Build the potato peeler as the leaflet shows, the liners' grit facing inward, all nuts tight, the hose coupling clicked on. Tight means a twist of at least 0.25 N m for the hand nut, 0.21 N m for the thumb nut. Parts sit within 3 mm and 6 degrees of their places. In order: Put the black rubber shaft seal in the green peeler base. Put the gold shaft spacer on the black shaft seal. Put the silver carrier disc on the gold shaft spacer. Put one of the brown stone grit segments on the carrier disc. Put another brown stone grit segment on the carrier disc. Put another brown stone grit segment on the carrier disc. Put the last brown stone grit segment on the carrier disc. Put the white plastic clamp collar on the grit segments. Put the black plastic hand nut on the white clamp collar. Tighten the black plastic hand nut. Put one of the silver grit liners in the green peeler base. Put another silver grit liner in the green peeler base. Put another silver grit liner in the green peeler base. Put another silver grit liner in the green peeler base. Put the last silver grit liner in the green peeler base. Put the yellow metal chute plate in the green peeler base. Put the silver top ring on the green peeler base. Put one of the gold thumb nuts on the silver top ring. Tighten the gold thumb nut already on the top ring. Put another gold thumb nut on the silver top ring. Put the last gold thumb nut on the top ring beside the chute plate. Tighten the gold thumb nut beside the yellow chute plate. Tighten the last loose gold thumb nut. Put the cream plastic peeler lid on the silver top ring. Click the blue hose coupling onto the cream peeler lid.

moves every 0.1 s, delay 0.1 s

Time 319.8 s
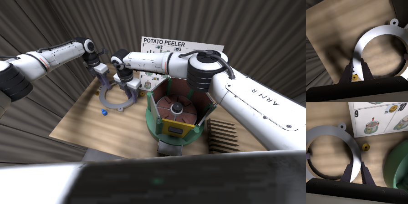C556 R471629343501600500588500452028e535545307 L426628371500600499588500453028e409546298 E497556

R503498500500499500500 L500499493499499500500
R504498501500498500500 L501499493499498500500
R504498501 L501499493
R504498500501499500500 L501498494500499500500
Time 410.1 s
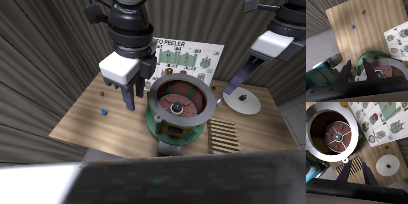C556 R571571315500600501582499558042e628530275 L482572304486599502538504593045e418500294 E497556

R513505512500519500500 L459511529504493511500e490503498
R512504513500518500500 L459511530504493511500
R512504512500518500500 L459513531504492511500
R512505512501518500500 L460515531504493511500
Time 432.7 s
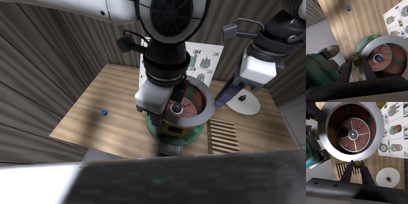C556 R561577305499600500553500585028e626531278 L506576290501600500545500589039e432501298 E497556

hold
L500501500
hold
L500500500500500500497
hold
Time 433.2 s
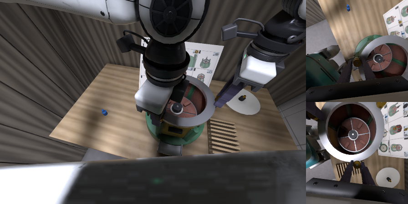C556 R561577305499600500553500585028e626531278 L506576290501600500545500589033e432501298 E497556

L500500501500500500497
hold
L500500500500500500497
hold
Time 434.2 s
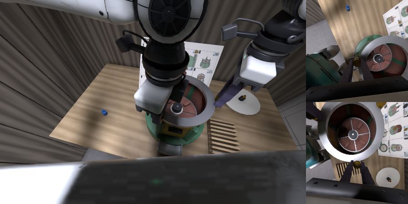C556 R560577305499600500553500585028e626531278 L505576290501600500545500589028e432501298 E497556

hold
hold
R501502501501508500500 L500502500500508500500
R501502501501517500500 L500502501500517500500
R501502501500528499500 L500502500500527500497
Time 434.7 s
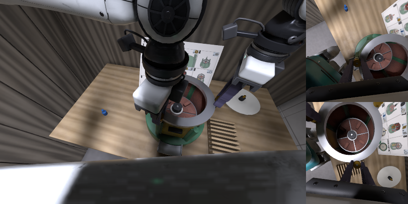C556 R560578305499600501562500578028e627531278 L505576290501600500556500583028e432502298 E497556

R501502501500537499500 L500502500500536500500
R501502500500545500500 L500501500500545501500
R501501500500551500497e501495497 L500501500500551501500e501513505
R500501500499553500500e500494498 L500501500500553500500e500513504
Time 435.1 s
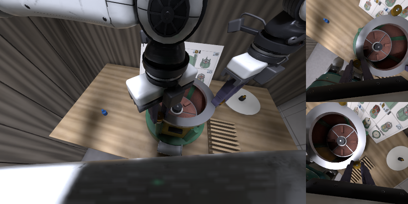C556 R560577304500600501597500525028e627530278 L506576291500600500594500533028e432507300 E497556

R500501501500554500500e500496499 L500501500500554500500e500514505
R500501501500554500497e500496499 L500501500500554500500e501514505
R500501501500553500497 L500501500500553500500
R500501501500553500497 L500501501500553500500
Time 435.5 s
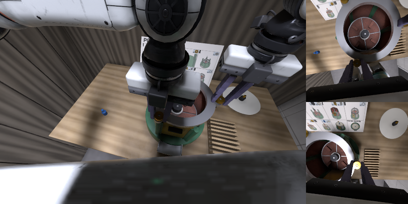C556 R559577305501600501585500447028e627528277 L506576291500600500589499454028e432513303 E497556

R500501501500553500500 L500501501500553501500
R500501501500553500500 L500501501500553501500
R500501501500553500500e500495499 L500501501500553500500
R499501501500553500500e500494499 L500501501500553500500
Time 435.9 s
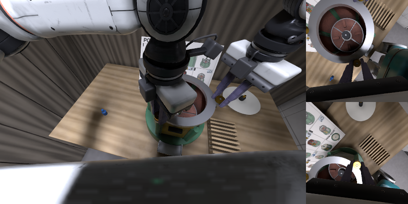C556 R559577306501600500520500402028e627527277 L507576291500600499529500404028e433519304 E497556

R499501501500553500500e500495499 L500501501500553500500
R500501501500553500500e500497499 L500501501500553500500
R500501501500553500500e500497499 L500501501500553500500e500500500
R500501502501553500500e500497499 L500501501500553500500e498493499
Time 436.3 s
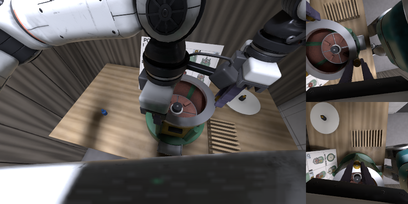C556 R559577306501600499443499418028e627525277 L507576290499600500451499413028e434522305 E497556

R500501502501554500500e500497499 L500501501500553500500e499500500
R500501502500554500500e500497498 L500501501500553500500e501507502
R501501502500553500500e500497498 L500501501500553500500e499498500
R501501502501553500500e501497498 L500501502500553499500e498496499
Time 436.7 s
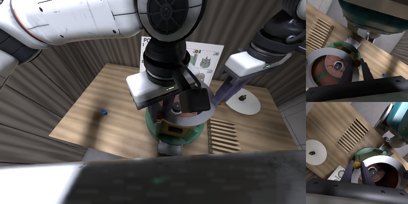C556 R560577307500600498401499484028e627523276 L507576289499600500403499475028e434522305 E497556

R501501501501553500500e501497498 L500501502500553499500e500503501
R501501501500553500500e500497499 L500501502500553500500e500500500
R501501501500553499500e500497499 L500501502501553500500e499495499
R502501501500553499500e500497499 L501502502501553500500e500501500
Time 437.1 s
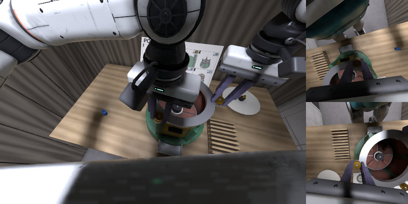C556 R560578306499600499420500560028e627522276 L506576289500600500415500553028e434521305 E497556

R502501500500552500500e501497498 L501501502500552500500e501508501
R502501500500548500500e501497498 L501501502500547500500e501509502
R502501500500541500500e500497499 L501501501500541500500e501508501
R502501500500531499500 L500501501500531500500
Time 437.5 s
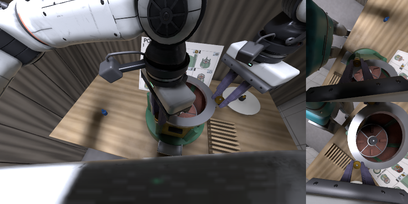C556 R561578306498600500479499598028e628521275 L506577289500600500471500596028e435525305 E497556

R502501500499522499500 L500501501500521500500
R502501500499512500500 L500501501500511500500
L500501501500504500500
hold
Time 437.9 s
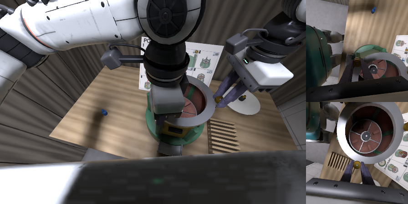C556 R561578305498600500500500600028e628521275 L506576289500600500491500600028e435526306 E497556

hold
R502501500500499499509 L500501501500499500509
hold
hold
hold
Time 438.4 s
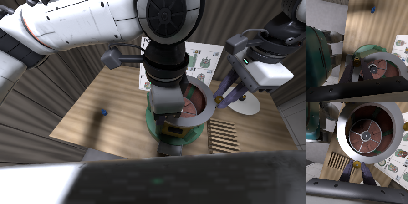C556 R561578305499600500500500600037e628521274 L506577290500600500491500600035e435526306 E497556

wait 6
R500501500
hold
hold
R500501500500493500500 L501500500500493500500
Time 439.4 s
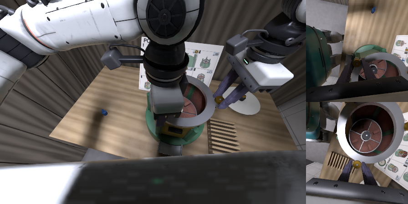C556 R561578305499600500499500600037e628521274 L506577290500600500490500600037e435526305 E497556

R500500500500484500500 L501500500500484500500
R499500500500474500500 L500500500500474500500
R499500500500465500500 L499500500500465500500
R499500499499457500500 L500499500500457500500e497489498
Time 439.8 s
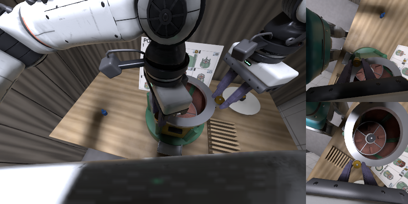C556 R561578306499600500463499593037e627522275 L506577289500600500454500589036e434525305 E497556

R500500499499452500500 L500499500500452500500e497487497
R500500500500449500500e500500500 L500499500500449500500e497489498
R500499501500449500500 L500500500500449500500e498490498
R499500500500449500500 L500500500500449500500e498489497
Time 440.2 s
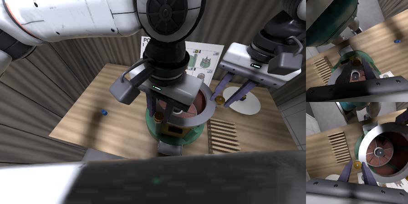C556 R561578306499600499410500543037e627523275 L507576289500600500406500534037e433519304 E497556

R499501500500449500500 L500500500500449500500e498489497
R500500500500449500500 L500499500500449500500e498488497
R500500500500449500500 L499500499500449500500e499488497
R500500500500449501500 L500501500500449500500e499488496
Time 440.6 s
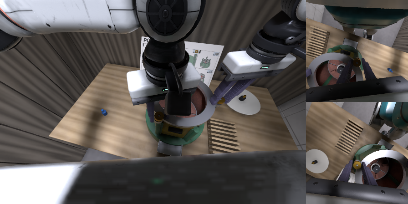C556 R560578307501600498406500467037e627524276 L507576289500600500409500458037e432514303 E497556

R500500500500449501500 L500500501500450500500
R500500500500449500500 L500499500500450500500
R500499501500449500500 L500499500500449500500
R500500501500449500500e500501500 L500500500500449500500e500485495
